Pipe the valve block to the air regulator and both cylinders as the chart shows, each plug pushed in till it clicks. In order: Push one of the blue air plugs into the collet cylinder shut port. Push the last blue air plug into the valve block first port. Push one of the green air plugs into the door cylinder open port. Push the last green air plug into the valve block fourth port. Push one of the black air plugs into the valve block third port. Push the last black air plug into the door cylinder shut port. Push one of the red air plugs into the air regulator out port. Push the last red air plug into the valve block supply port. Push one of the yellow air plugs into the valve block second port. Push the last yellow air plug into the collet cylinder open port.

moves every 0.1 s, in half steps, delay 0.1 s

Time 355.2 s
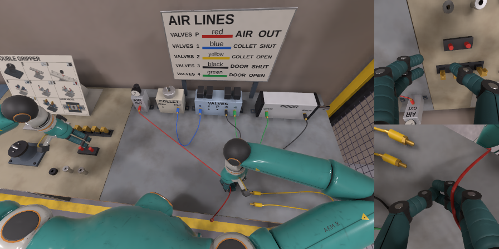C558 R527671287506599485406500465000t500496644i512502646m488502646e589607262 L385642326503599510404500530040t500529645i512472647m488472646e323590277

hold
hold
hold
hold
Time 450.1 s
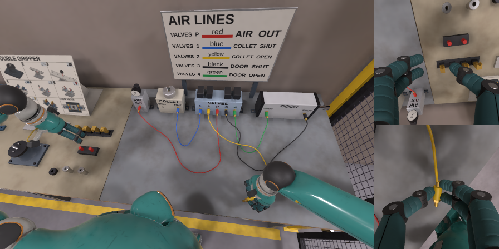C558 R540671278493600496533498405007t500489645i512512646m488512646e593594229 L386633326503599510405500530040t500529645i512472647m488472646e324592280

R457484533499524502500
R452484534499526502500
R447484533496528502500
R446486534496530502500
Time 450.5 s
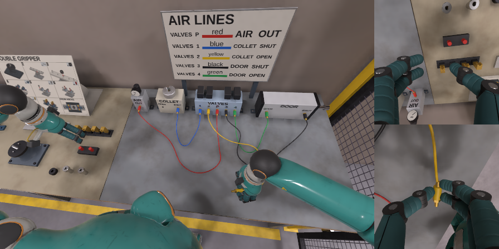C558 R530668285491599495515496401007t500489645i512512646m488512646e592607242 L386633326503599510405500530040t500529645i512472647m488472646e324592280

R445490536496530502500
R445492533498530503500
R444492530498530503500
R443494529496528502500
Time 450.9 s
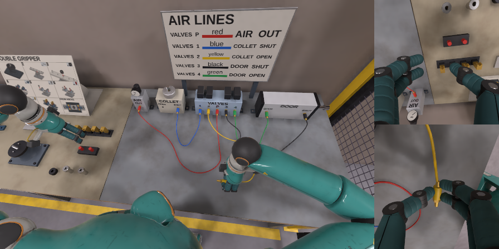C558 R520666292488599495495494400007t500489645i512512646m488512646e589614254 L386633326503599510405500530040t500529645i512472647m488472646e324592280

R443494529496528502500
R441494528498530503500
R441494528499530502500
R439496527499530502500
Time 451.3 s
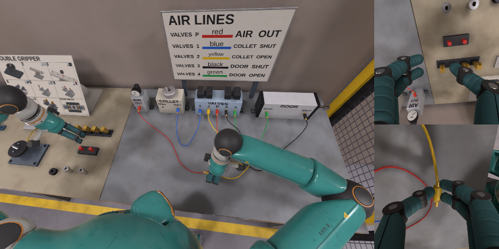C558 R507665298485599495473491404007t500489645i512512646m488512646e581620267 L386633326503599510405500530040t500529645i512472647m488472646e324592280

R438498528498530503500
R439498527496528502500
R443498529496528502500
R444498530498530503500
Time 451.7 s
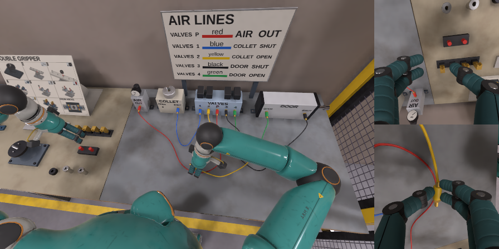C558 R492664305483598496451488414007t500489645i512512646m488512646e569624282 L386633326503599510405500530040t500529645i512472647m488472646e324592280

R444500530498530503500
R445500533498528503500
R445500536498528503500
R445500539498530503500
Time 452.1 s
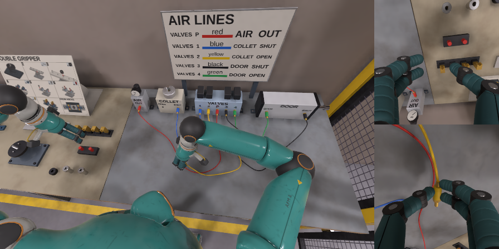C558 R480664312480598498433485427007t500489645i512512646m488512646e559626290 L386633326503599510405500530040t500529645i512472647m488472646e324592280

R446500542498530503500
R444502543498530503500
R445502546499528502500
R448502548499528502500
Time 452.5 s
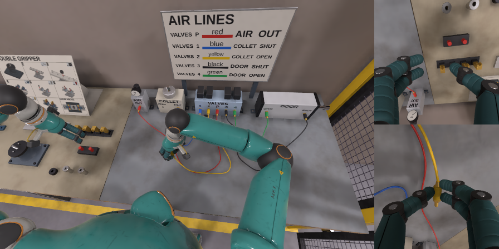C558 R470664320479598500421482442007t500489645i512512646m488512646e550626296 L386633326503599510405500530040t500529645i512472647m488472646e324592280

R451502548498530503500
R458504548498530503500
R465502549498528503500
R473502552498528503500
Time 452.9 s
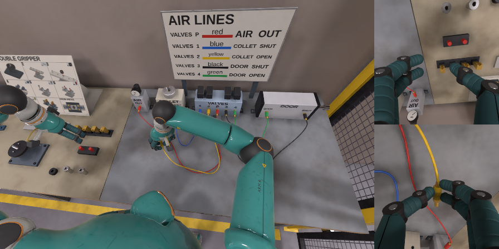C558 R459665331478597502410480461007t500489645i512512646m488512646e539626301 L386633326503599510405500530040t500529645i512472647m488472646e324592280

R480504555499530502500
R485506559497530500500
R488508562498530503500
R491508564498530503500
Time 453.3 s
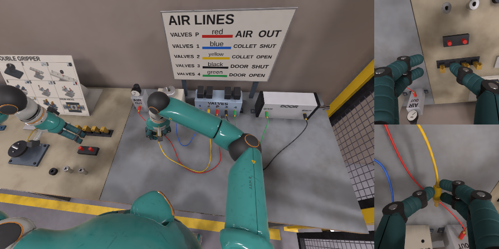C558 R454666343477597505404478482007t500489645i512512646m488512646e531625303 L386633326503599510405500530040t500529645i512472647m488472646e324592280

R497508566498528503500
R501506564499518502500
R502506560500510500500
R506504552
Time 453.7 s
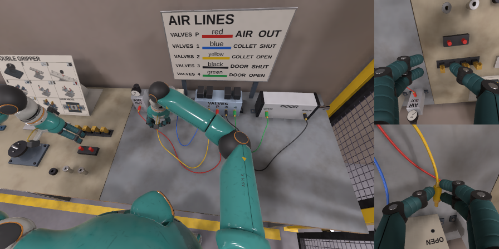C558 R454667357476597507403476501007t500489645i512512646m488512646e523623305 L386633326503599510405500530040t500529645i512472647m488472646e324592280

R506504545
R507502538
R507500530
R506500522
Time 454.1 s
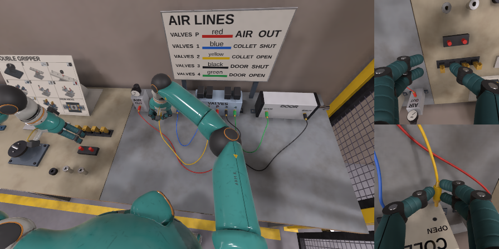C558 R455668367477597507403477503007t500489645i512512646m488512646e517620307 L386633326503599510405500530040t500529645i512472647m488472646e324592280

R505502516
R503502510
R500500503
hold
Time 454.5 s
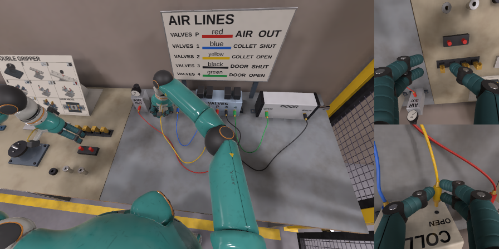C558 R456668371477597507403476503007t500489645i512512646m488512646e514618307 L386633326503599510405500530040t500529645i512472647m488472646e324592280

hold
R500500503
hold
R499498504
R499498504
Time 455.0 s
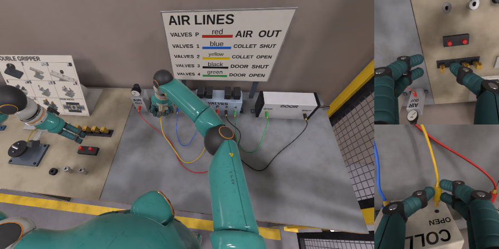C558 R456668371477597507403477503007t500489645i512512646m488512646e514618307 L386633326503599510405500530040t500529645i512472647m488472646e324592280

R501496506
R502498504500502500500
hold
hold
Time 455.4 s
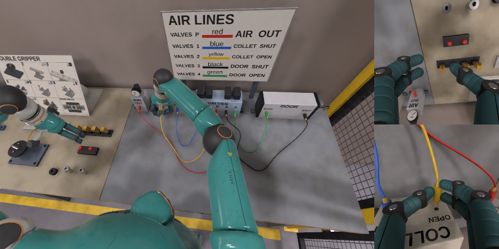C558 R456668372477597508403476504007t500489645i512512646m488512646e513617307 L386633326503599510405500530040t500529645i512472647m488472646e324592280

hold
hold
R500498503
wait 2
R502500501
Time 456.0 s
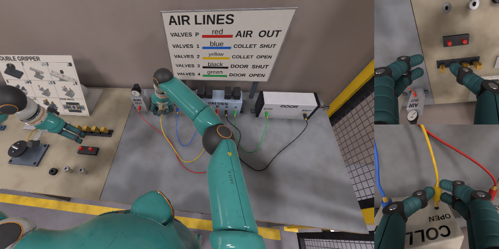C558 R456668373477597508403477504007t500489645i512512646m488512646e512617307 L386633326503599510405500530040t500529645i512472647m488472646e324592280

R500500503500498500500
R500498503
R501500506
R502500507
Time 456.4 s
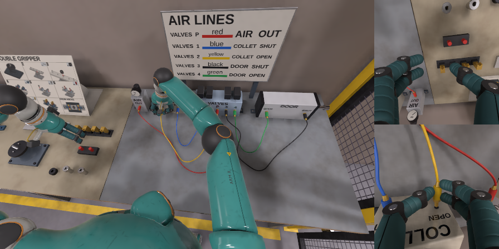C558 R456667373477597507403476503007t500489645i512512646m488512646e512617307 L386633326503599510405500530040t500529645i512472647m488472646e324592280

R501500506
R500500507
R500500507
R501500508
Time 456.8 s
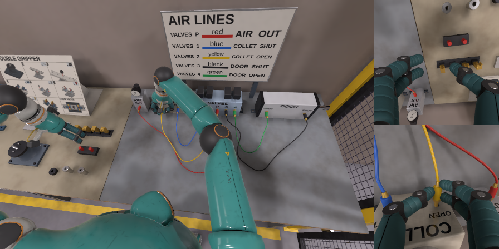C558 R456668374477597507403476503007t500489645i512512646m488512646e510616307 L386633326503599510405500530040t500529645i512472647m488472646e324592280

R503500510
R504500511503502500500
R503498512
hold
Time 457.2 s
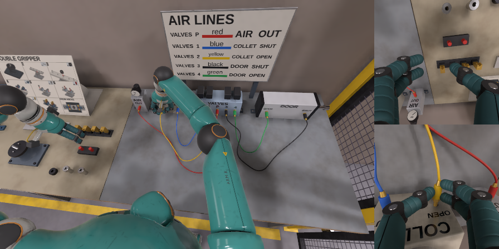C558 R456668375477597507403476503007t500489645i512514647m488512646e509615307 L386633326503599510405500530040t500529645i512472647m488472646e324592280

hold
Rt500502499i500497499m500498499
R500500500t500501500i500498500m500499500
Rt500499503i500499502m500500502
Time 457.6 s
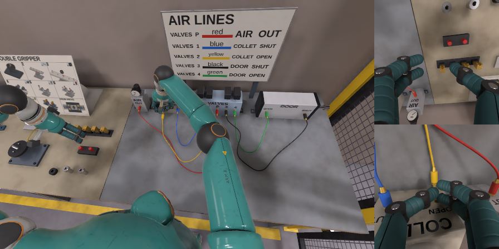C558 R457668376477597508403477503000t500495642i512508645m488507644e508615307 L386633326503599510405500530040t500529645i512472647m488472646e324592280

hold
Ri500498502m500499502
Rt500496501i500502501m500502501
R498502499500500497500t500487500i500511500m500511500
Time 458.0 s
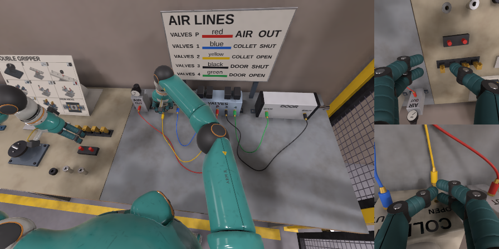C558 R457667376477597508403477503000t500494645i512507647m488507647e508615307 L386633326503599510405500530040t500529645i512472647m488472646e324592280

R497506498499500494500t500487500
R495510496500500490500
R495512496500498487500
R494514498500498487500
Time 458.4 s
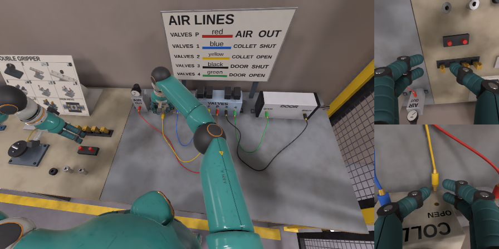C558 R456669376483598508401483503020t500481645i512518647m488518646e504614307 L386633326503599510405500530040t500529645i512472647m488472646e324592280

R492514497500500487500
R494514498500500487500
R495512496501500486500
R495512496500500487500
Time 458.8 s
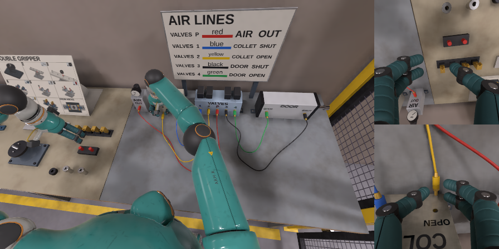C558 R455672375493599508400493502021t500481645i512518647m488518647e497613306 L386633326503599510405500530040t500529645i512472647m488472646e324592280

R497510498500500490500
hold
hold
hold
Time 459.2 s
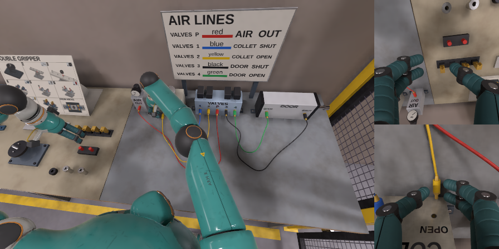C558 R455674375498600508400497502021t500481645i512518647m488518647e493613305 L386633326503599510405500530040t500529645i512472647m488472646e324592280

R497504500501498498500
R497510500
R498512499
R501514498500498500500
R500514500
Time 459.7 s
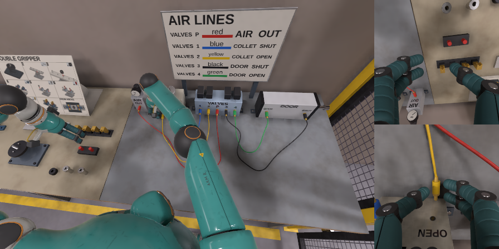C558 R454675375498600508400498501021t500481645i512518647m488518647e492613305 L386633326503599510405500530040t500529645i512472647m488472646e324592280

R500514500
R498512499
R500510500
hold
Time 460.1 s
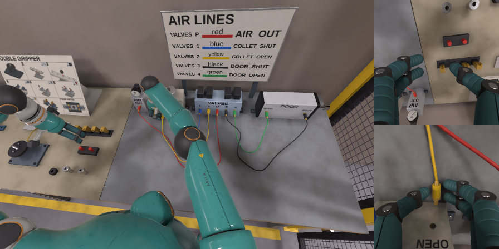C558 R454679375498600508400498500021t500481645i512518647m488518647e492615305 L386633326503599510405500530040t500529645i512472647m488472646e324592280

hold
hold
R500502500t500505500i500495500m500495500
hold
hold
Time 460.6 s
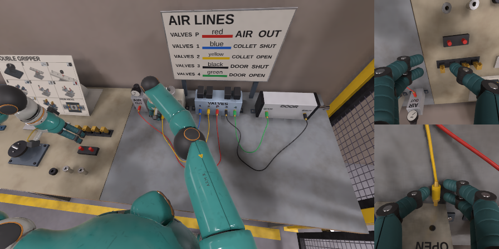C558 R454679375498600508400498500016t500484645i512517647m488516647e492615305 L386633326503599510405500530040t500529645i512472647m488472646e324592280

Rt500505500i500494500m500495500
Rt500505500i500494500m500495500
Rm500495500
Rt500499500i500493499m500500499
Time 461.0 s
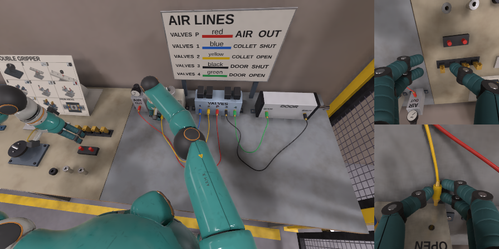C558 R454678375498600508400498500009t500488646i512515648m488512647e492615305 L386633326503599510405500530040t500529645i512472647m488472646e324592280

Ri500493499m500500499
Ri500493499
Rt500505498i500497498m500496499
Rt500509497i500496498m500494499
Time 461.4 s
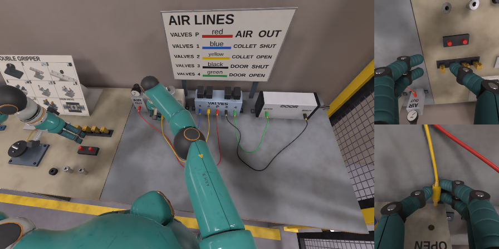C558 R454678375498600508400498500009t500486646i512512647m488512646e492615305 L386633326503599510405500530040t500529645i512472647m488472646e324592280

Rt500511496i500495497m500493498
Rt500509497
Ri500494498
Rm500493497
hold
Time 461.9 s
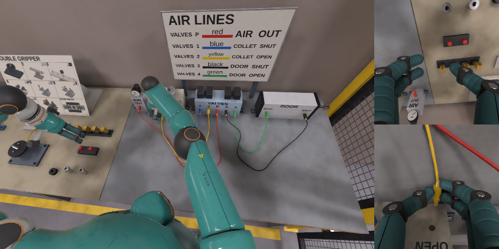C558 R454679375498600508400498500006t500488645i512512647m488511646e492615305 L386633326503599510405500530040t500529645i512472647m488472646e324592280

hold
R501498498
R501492496
R500486493
R500484490
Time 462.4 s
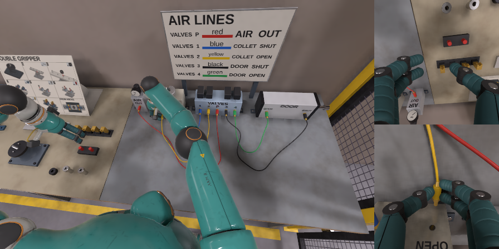C558 R454677374498600508400498500006t500488645i512512647m488511646e495615306 L386633326503599510405500530040t500529645i512472647m488472646e324592280

R500486490
R500488493
hold
hold
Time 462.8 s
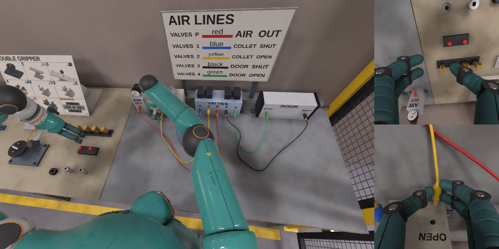C558 R454675372498600508400498500006t500488645i512512647m488511646e498615306 L386633326503599510405500530040t500529645i512472647m488472646e324591280

R500500500
hold
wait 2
R501498498
R501498496500500503500
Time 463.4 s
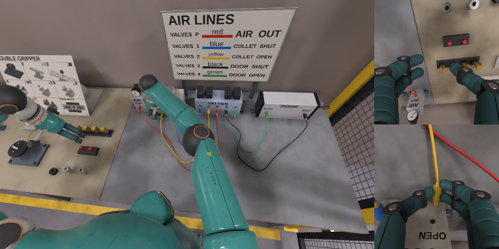C558 R454674372498600508400498500006t500488645i512512647m488511646e498615306 L386633326503599510405500530040t500529645i512472647m488472646e324592280

R502496491499500504500
R500494490500500507500
R502490491500502507500
R503490492500502507500
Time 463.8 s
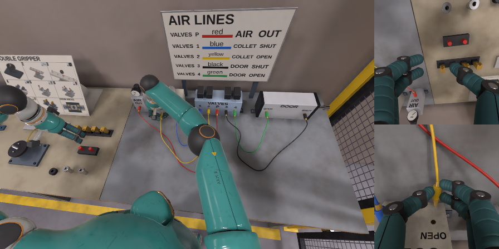C558 R454673371495600508400495500006t500488645i512512647m488511646e503616307 L386633326503599510405500530040t500529645i512472647m488472646e324592280

R502490494500500507500
R502492494501500506500
R502490497502500507500
R501490498501500508500t500507497i500495498m500492497
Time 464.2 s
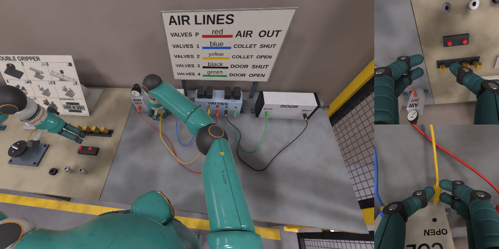C558 R455671369490599509401490501006t500488645i512512647m488511646e510617307 L386633326503599510405500530040t500529645i512472647m488472646e324592280

R503490500500500507500
R503490500500500507500
R502490501
R502492504
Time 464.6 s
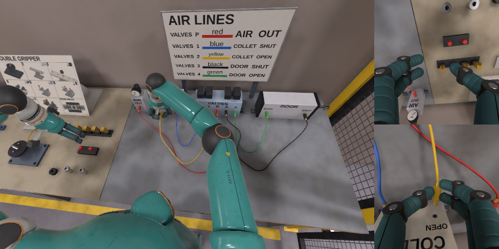C558 R455669369485598509401485501006t500488645i512512647m488511646e512617307 L386633326503599510405500530040t500529645i512472647m488472646e324592280

R500494507
R501498508
R501500508
R502500507
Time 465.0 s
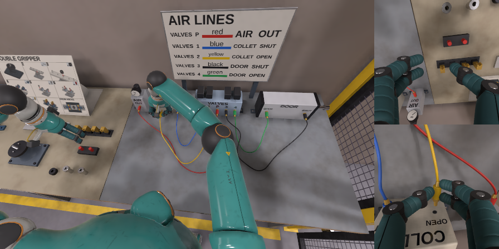C558 R455668371484598509401484501006t500488645i512512647m488511646e511616307 L386633326503599510405500530040t500529645i512472647m488472646e324592280

hold
hold
R499500502
hold
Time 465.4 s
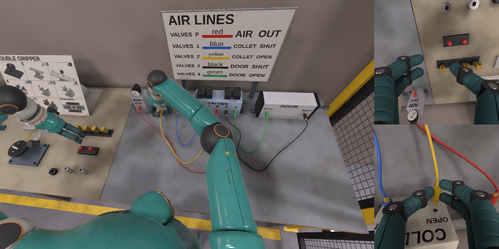C558 R455668371484598509401484501006t500488645i512512647m488511646e511616307 L386633326503599510405500530040t500529645i512472647m488472646e324592280

R500500500
hold
R502500501
R502500504
R500500507
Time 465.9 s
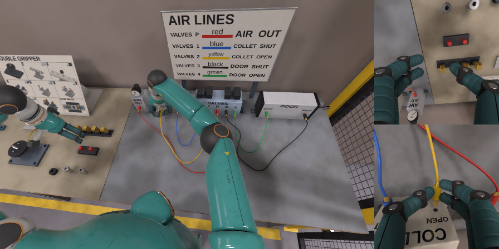C558 R456668372484598509401484501006t500488645i512512647m488511646e511616307 L386633326503599510405500530040t500529645i512472647m488472646e324592280

R500500510
R501500508
R502500507
R501500506
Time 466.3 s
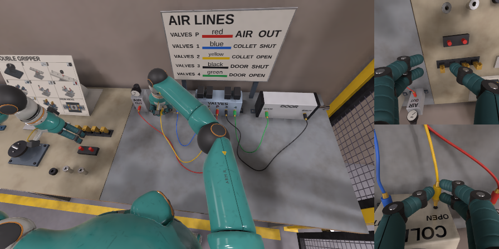C558 R456668373484598509401484501006t500488645i512512647m488511646e509615307 L386633326503599510405500530040t500529645i512472647m488472646e324592280

R500500507
R500500507i500496499m500491497
R501500506
R501500506
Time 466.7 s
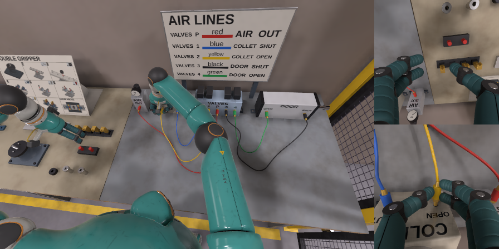C558 R456668375484598509401484501006t500488645i512512647m488511646e507614307 L386633326503599510405500530040t500529645i512472647m488472646e324592280

R502500507
R503500510
hold
R502500507
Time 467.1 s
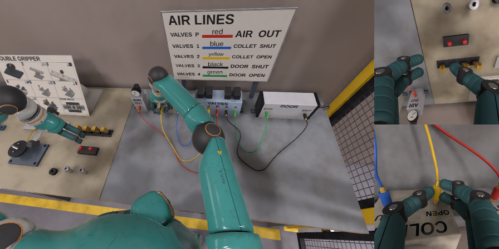C558 R456668376484598509401484501006t500488645i512512647m488511646e505613307 L386633326503599510405500530040t500529645i512472647m488472646e324592280

hold
hold
R502500501t500510496i500494498m500489495
R501502498i500493498m500490496
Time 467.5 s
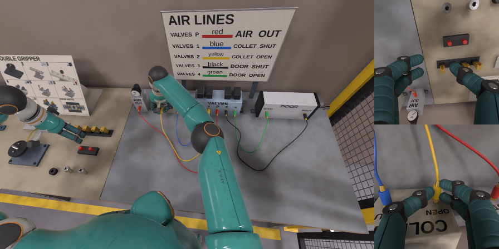C558 R456668376484598509401484501006t500488645i512512647m488511646e504613307 L386633326503599510405500530040t500529645i512472647m488472646e324592280

Rt500503499i500498500m500497499
Rt500499500i500501500m500501500
Rt500497500i500503500m500502500
Rt500496500i500504500m500503500
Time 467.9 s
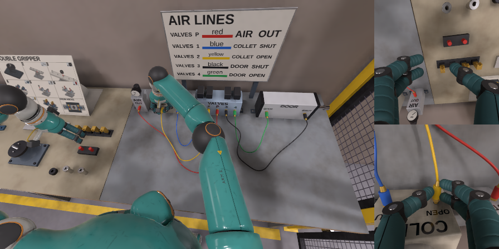C558 R456668376484598509401484501008t500487646i512513647m488512647e505613307 L386633326503599510405500530040t500529645i512472647m488472646e324592280

Rt500496500i500505500m500504500
Rt500495500m500506500
Ri500503499m500504500
R500498500
